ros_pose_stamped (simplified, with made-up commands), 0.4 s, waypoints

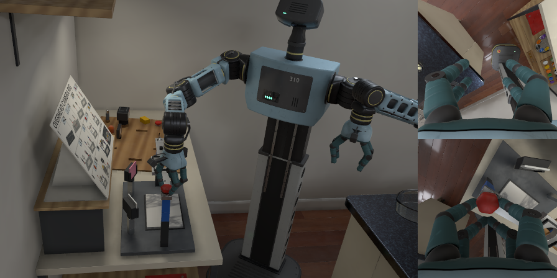R 599 -177 254, 0 0 -100, -33 -94 -1, 30, tips 19 -23 130, 19 24 131, -19 5 130, -19 -5 130. L 361 301 400, 0 0 -100, 0 -100 0, 60, tips 19 38 131, 19 -38 131, -19 -37 131, -19 38 131. Base. Camera 1510 353 978, -81 -37 -46, -46 89 9
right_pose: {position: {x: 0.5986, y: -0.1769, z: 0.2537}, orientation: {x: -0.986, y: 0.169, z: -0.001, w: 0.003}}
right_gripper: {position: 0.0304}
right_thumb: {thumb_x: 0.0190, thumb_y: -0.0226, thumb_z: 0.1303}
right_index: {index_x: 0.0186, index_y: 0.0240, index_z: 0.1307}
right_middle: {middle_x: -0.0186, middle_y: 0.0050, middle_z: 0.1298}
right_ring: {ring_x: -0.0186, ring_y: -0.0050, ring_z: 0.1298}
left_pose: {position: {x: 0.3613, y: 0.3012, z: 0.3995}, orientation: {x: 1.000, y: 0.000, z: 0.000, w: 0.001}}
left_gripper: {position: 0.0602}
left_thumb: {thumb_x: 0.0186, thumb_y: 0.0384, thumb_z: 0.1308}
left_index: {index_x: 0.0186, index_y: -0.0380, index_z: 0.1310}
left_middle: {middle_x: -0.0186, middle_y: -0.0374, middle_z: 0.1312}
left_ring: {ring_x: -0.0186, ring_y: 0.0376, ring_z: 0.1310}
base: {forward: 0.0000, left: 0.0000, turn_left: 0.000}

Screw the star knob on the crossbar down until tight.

right_pose: {position: {x: 0.6016, y: -0.1706, z: 0.2540}, orientation: {x: -0.938, y: 0.345, z: 0.000, w: 0.001}}
right_gripper: {position: 0.0160}
right_thumb: {thumb_x: 0.0190, thumb_y: -0.0038, thumb_z: 0.1238}
right_index: {index_x: 0.0186, index_y: -0.0045, index_z: 0.1188}
right_middle: {middle_x: -0.0186, middle_y: -0.0197, middle_z: 0.1141}
right_ring: {ring_x: -0.0186, ring_y: 0.0197, ring_z: 0.1141}
left_pose: {position: {x: 0.3612, y: 0.3010, z: 0.3996}, orientation: {x: 1.000, y: 0.000, z: 0.000, w: 0.001}}
left_gripper: {position: 0.0603}
left_thumb: {thumb_x: 0.0186, thumb_y: 0.0387, thumb_z: 0.1308}
left_index: {index_x: 0.0186, index_y: -0.0373, index_z: 0.1305}
left_middle: {middle_x: -0.0186, middle_y: -0.0377, middle_z: 0.1312}
left_ring: {ring_x: -0.0186, ring_y: 0.0380, ring_z: 0.1310}
